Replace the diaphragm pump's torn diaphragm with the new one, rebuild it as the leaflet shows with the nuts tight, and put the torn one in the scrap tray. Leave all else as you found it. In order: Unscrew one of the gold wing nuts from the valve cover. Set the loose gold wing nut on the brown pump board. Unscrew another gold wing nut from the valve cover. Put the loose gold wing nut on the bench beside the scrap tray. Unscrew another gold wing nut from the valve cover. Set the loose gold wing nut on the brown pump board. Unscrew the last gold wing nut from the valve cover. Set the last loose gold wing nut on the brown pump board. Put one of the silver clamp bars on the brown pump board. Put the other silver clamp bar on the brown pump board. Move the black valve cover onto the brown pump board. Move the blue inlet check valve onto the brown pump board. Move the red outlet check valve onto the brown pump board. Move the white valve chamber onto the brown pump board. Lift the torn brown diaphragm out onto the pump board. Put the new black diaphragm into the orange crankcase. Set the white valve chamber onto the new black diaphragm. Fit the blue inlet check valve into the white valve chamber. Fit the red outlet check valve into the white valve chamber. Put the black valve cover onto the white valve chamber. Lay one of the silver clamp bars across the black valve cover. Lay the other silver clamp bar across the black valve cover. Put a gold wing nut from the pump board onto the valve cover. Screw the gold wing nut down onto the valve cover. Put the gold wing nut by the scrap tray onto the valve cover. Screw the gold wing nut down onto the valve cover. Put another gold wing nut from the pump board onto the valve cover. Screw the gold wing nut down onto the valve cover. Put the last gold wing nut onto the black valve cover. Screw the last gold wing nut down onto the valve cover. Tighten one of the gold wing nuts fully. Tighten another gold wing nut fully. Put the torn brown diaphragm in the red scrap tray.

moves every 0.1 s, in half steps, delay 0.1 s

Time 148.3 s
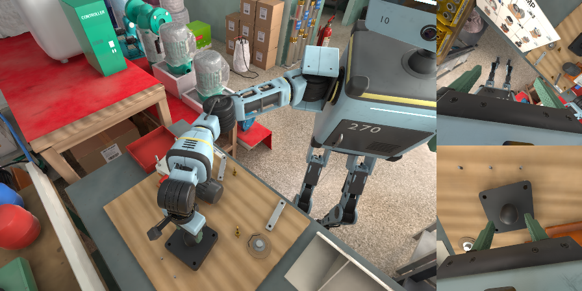C548 R472671316500600500417500556063e498616389 L604576310500600501404500529110e672557321

R500556500
R500558500
R500540500
R500520500
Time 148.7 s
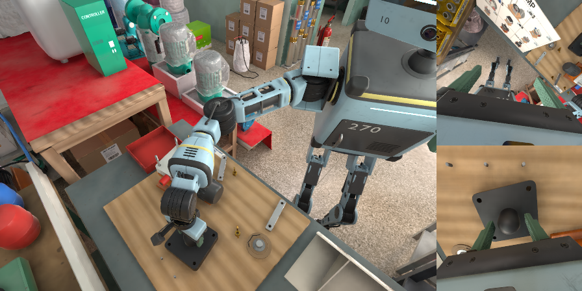C548 R472681316500600500417500556063e499619389 L604576310500600501404500529110e672557321

hold
hold
R500500500500500500460
R500500500500500500460
R500500500500500500460
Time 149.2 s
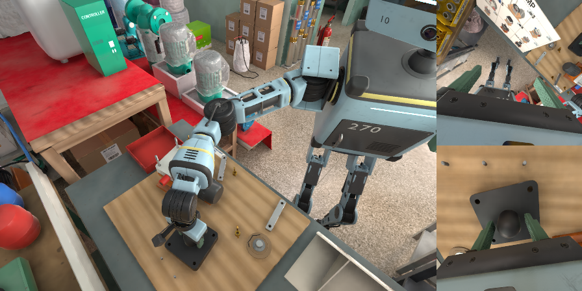C548 R472682316500600500417500556054e499620389 L604576310500600501404500529110e672557321

R500500500500500500460
R500500500500500500490
R500500500500500500490
R500500500500500500490
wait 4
R500472500
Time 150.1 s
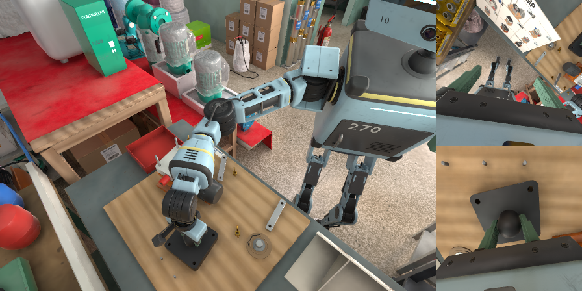C548 R472682316500600500417500556043e499620389 L604576310500600501404500529110e672557321

R499444502
R499414504
R498398508
R497390512
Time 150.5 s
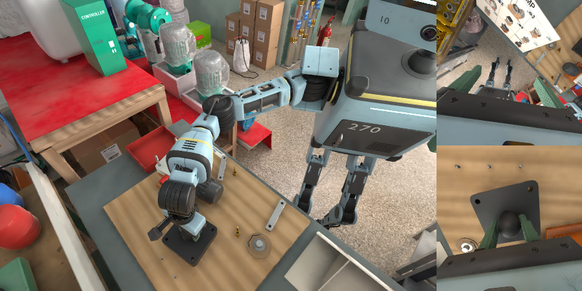C548 R472667317500600500417500556043e498614390 L604576310500600501404500529110e672557321

R497394518e495458511
R495396528e493458517
R491400539e493464527
R490412553e490472537
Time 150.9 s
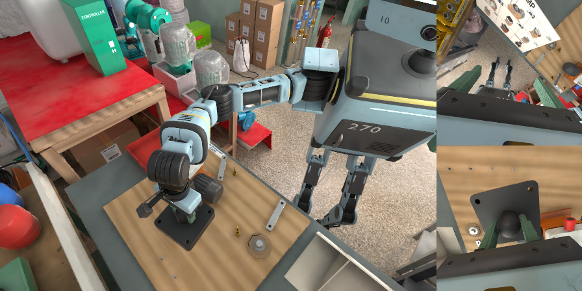C548 R471645323500600500417500556043e496606394 L604576310500600501404500529110e672557321

R487418565
R483436578
R480452590
R480470598
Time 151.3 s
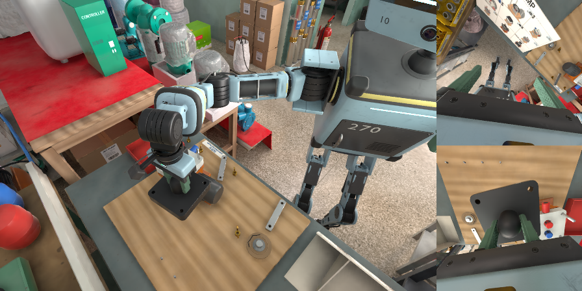C548 R467631339500600500417500556043e494603407 L604576310500600501404500529110e672557321

R479482600
R479494602502500501500
R479502602
R480512596
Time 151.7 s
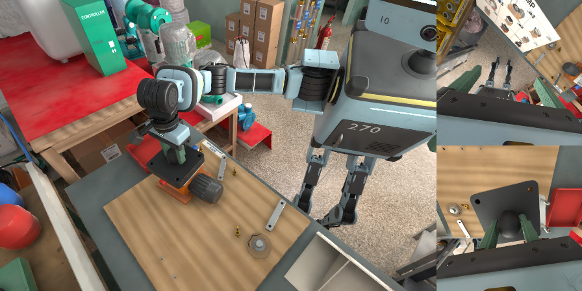C548 R463630361500600500417499556043e493605425 L604576310500600501404500529110e672557321

R483518587
R487522563
R491522539
R497514520
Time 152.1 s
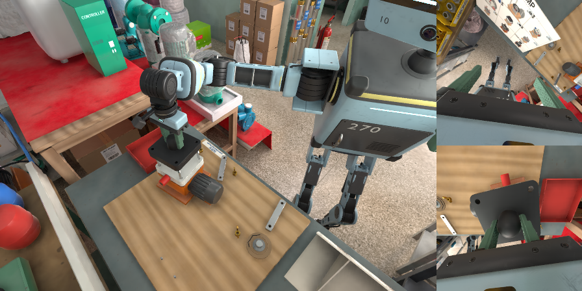C548 R460634375500600500417499556043e495607438 L604576310500600501404500529110e672557321

hold
hold
hold
R501500498
R501504498
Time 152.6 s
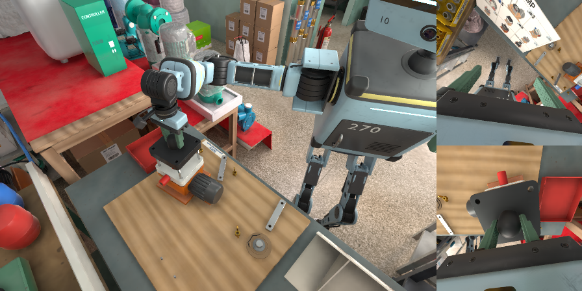C548 R460635376500600500417499556043e496607439 L604576310500600501404500529110e672557321

R501508498
R500510500
R502510501
R502508501
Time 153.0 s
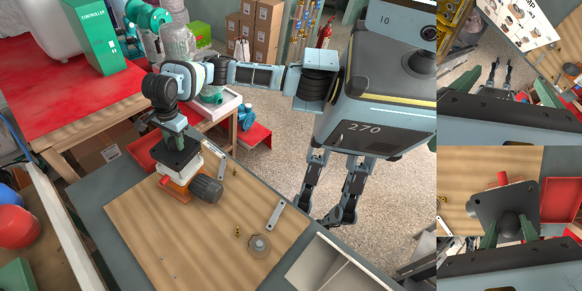C548 R460638376500600500417499556043e496607440 L604576310500600501404500529110e672557321

R500504500
R500500500
hold
hold
R502514501
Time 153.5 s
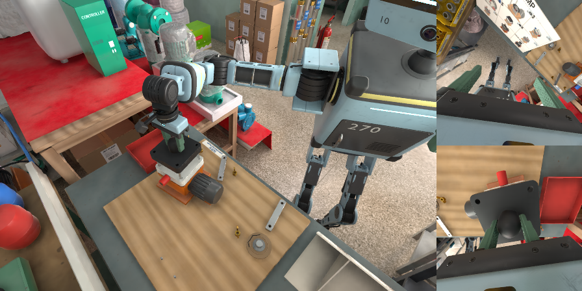C548 R460639376500600500417499556043e496607440 L604576310500600501404500529110e672557321

R501534498
R500544500
R500544500
R502534501
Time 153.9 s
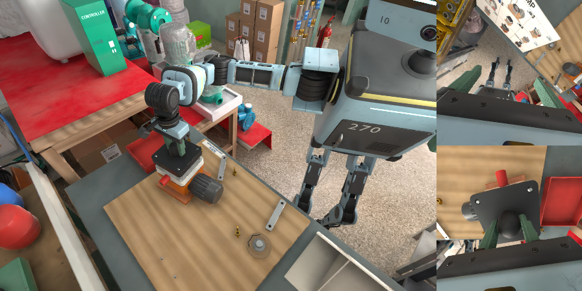C548 R460647376499600501417499556043e496607442 L604576310500600501404500529110e672557321

R502522501
R502508501
hold
hold
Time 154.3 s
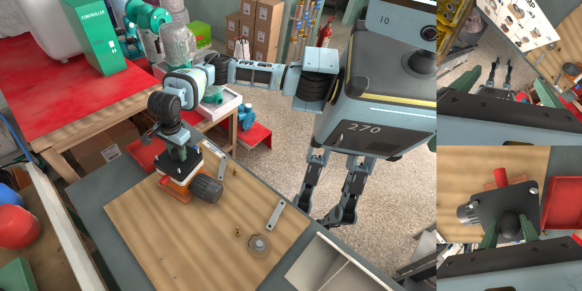C548 R460651376499600500417499556043e497608443 L604576310500600501404500529110e672557321

R500500500500500500519
hold
hold
hold
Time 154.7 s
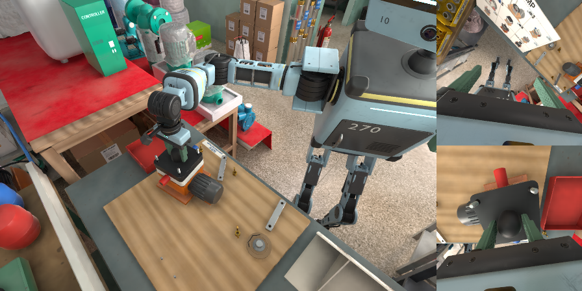C548 R460651376499600500417500556062e497608443 L604576310500600501404500529110e672557321

hold
hold
R500466500
R502434501
R512430495
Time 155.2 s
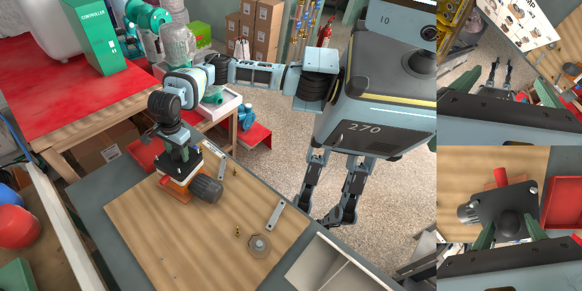C548 R460646376499600500417499556062e496607442 L604576310500600501404500529110e672557321

R528446489502500501468
R555470480
R581492470
R592512465
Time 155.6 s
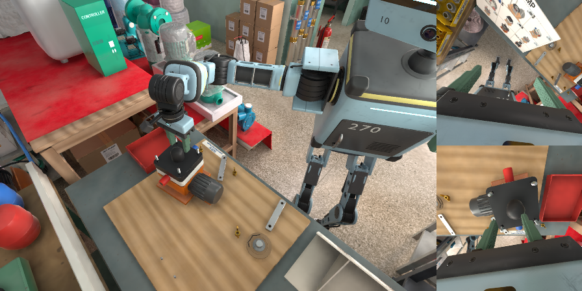C548 R468637372499600501417499556035e496607440 L604576310500600501404500529110e672557321

R597522464
R597530464
R595534463
R595538463
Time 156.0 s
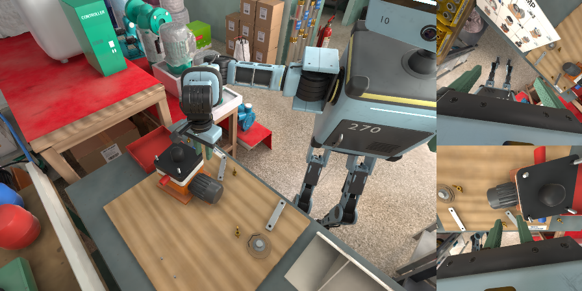C548 R489642364499600501417498556030e495607437 L604576310500600501404500529110e672557321

R594542465
R590544466
R590546466e491504456
R590548466e491502448
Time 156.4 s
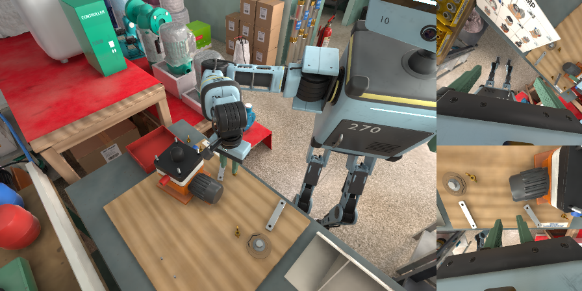C548 R509651356499600501417499556030e494608429 L604576310500600501404500529110e672557321

R586548465499502498500e495504443
R584554467e496510439
R583556469
R581562470
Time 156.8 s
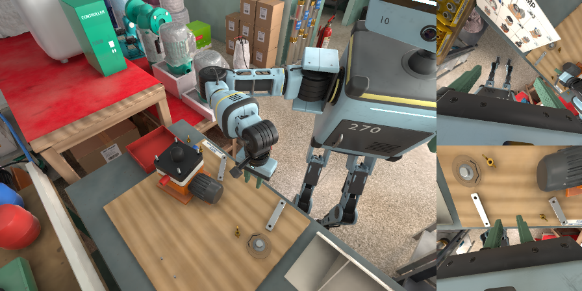C548 R527662349500600500418500557030e493610416 L604576310500600501404500529110e672557321

R576566471
R567570473
R556570478
R537560487
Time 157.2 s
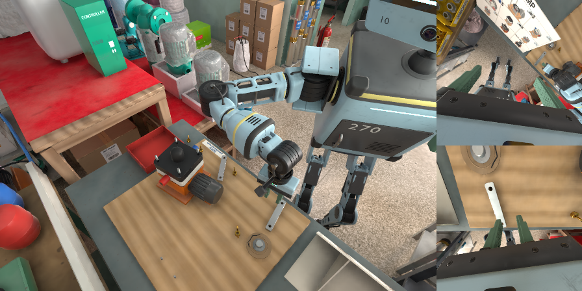C548 R543677343500600501418500557030e495616401 L604576310500600501404500529110e672557321

R519546493
R507526498
hold
R500500500
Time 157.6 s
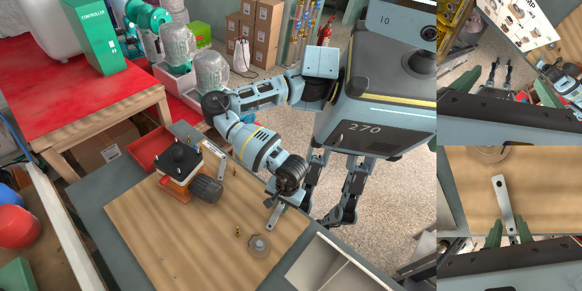C548 R547685341500600500418500557030e496619398 L604576310500600501404500529110e672557321

hold
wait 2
R500510500
R502522501
R502522501
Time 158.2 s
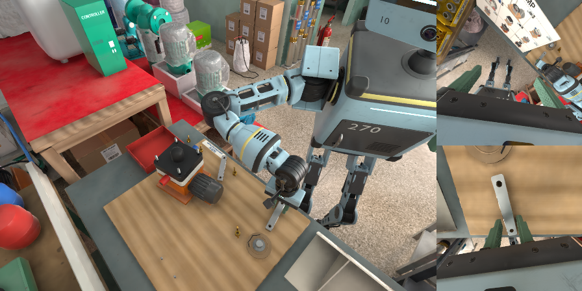C548 R547687341500600500418500557030e496620398 L604576310500600501404500529110e672557321

R502516499e501498496
hold
R500502500
hold
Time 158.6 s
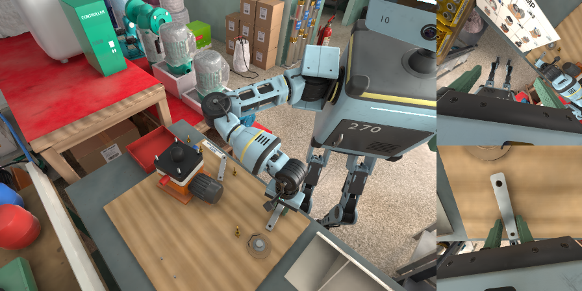C548 R547689341500600500418500557030e496620397 L604576310500600501404500529110e672557321

R500500500500500500470
R500500500
hold
hold
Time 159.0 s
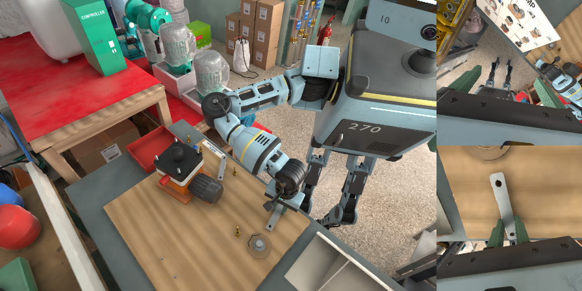C548 R547689341500600500418500557021e496620397 L604576310500600501404500529110e672557321

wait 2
R495476503
R486450507
R467432514
R451428522
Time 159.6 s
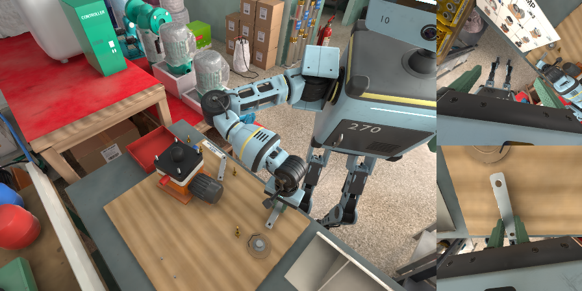C548 R545682342500600500418500557021e495616402 L604576310500600501404500529110e672557321

R434428528
R428434530
R425440532
R421442532
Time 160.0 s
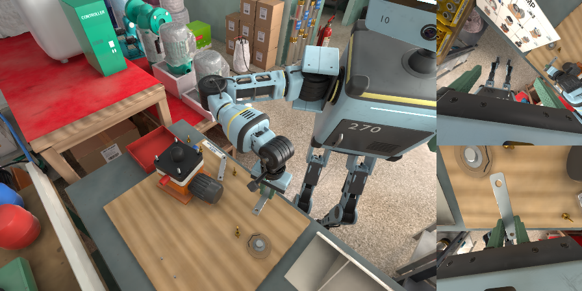C548 R531667348500600500418500557021e493611418 L604576310500600501404500529110e672557321

R418448534
R418450536
R416452535
R414454535
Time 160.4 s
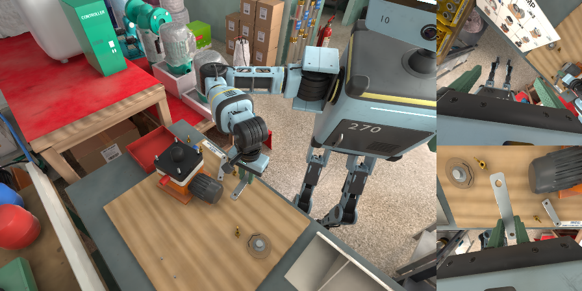C548 R513656356500600500418500557021e494608432 L604576310500600501404500529110e672557321

R414456535
R414458535
R411462536
R411466536
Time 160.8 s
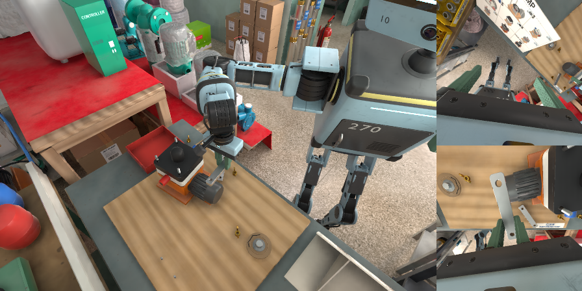C548 R495647364500600500418500557021e496607440 L604576310500600501404500529110e672557321

R414470535e502504515
R421478532e501506511
R439494525e502504507
R458504516
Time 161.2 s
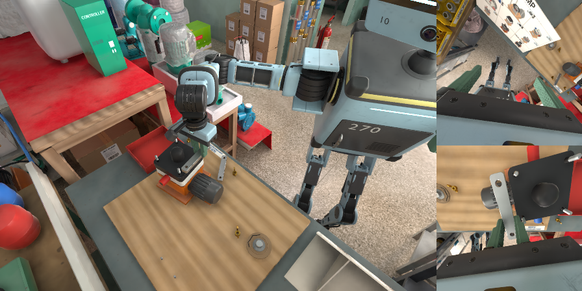C548 R477641372501600500418500557021e497608443 L604576310500600501404500529110e672557321

R479508509
hold
hold
hold
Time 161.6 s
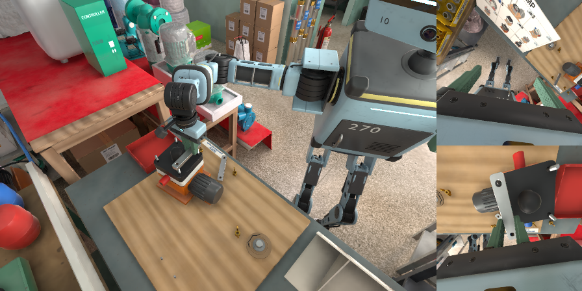C548 R473642373500600500418500557021e497608444 L604576310500600501404500529110e672557321

R501508498
R503516497
R503516497
R501512498
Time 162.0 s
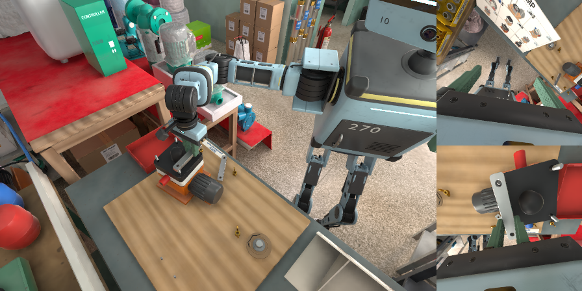C548 R473645373500600501418500557021e497608444 L604576310500600501404500529110e672557321

R500512500
R500514500
hold
hold
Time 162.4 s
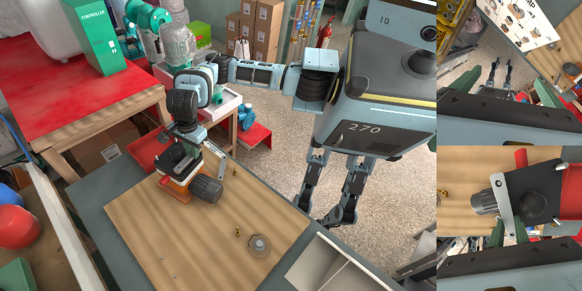C548 R473647373500600501418500557021e497608444 L604576310500600501404500529110e672557321

hold
R500514500
R500528500
R501530498
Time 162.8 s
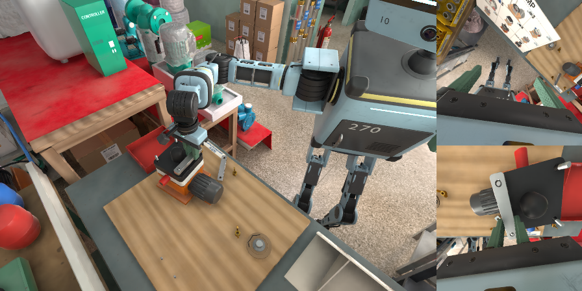C548 R473650373500600501418499557021e497608445 L604576310500600501404500529110e672557321

R501520498
R502510501
hold
hold
hold
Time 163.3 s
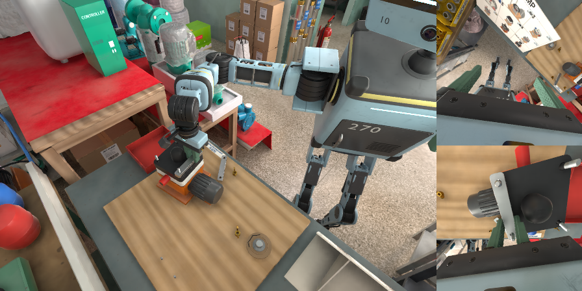C548 R473652373499600501418499557021e497608445 L604576310500600501404500529110e672557321

R502508501500500500514
R502508501500500500509
hold
hold
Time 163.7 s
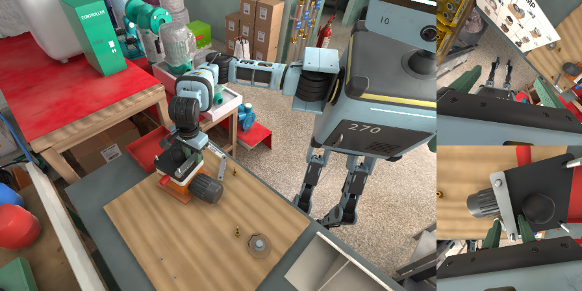C548 R473653373499600501418499557030e498608445 L604576310500600501404500529110e672557321

hold
hold
R505468503500496500500
R515440514500492500500
R540440536500488500500
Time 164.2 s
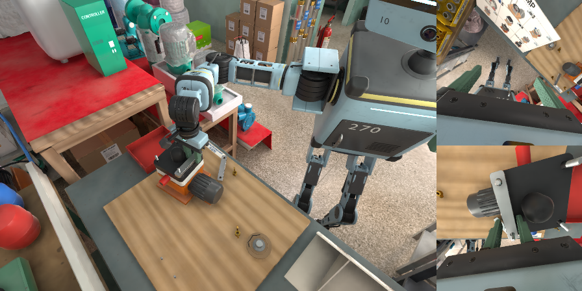C548 R474648373499600500417499555030e498608446 L604576310500600501404500529110e672557321

R563460557501484498500e521506553
R573498565501482498500e531512569
R572538563501480498500e538516574
R562572554501482498500
